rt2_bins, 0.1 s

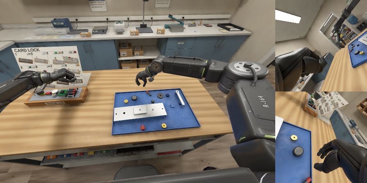R 588 -71 106, 0 -4 -100, 57 82 -3, 21, tips 13 23 105, 20 56 105, 5 56 105, -9 34 55, -18 33 50. L 597 321 170, 29 -62 -73, -24 69 -68, 0, tips 29 -54 85, 17 -35 54, 4 -34 54, -8 -32 49, -19 -32 46. Base. Head -5 48. Camera 133 -6 549, 66 -6 -75, -9 -100 0

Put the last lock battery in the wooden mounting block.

0 127 126 127 128 129 142 188 128 128 128 128 128 128 128 128 128 128 128 128 128 128 128 128 128 128 128 128 128 255 128 128 128 128 128 128 128 128 128 128 128 128 128 128 128 128 128 128 128 128
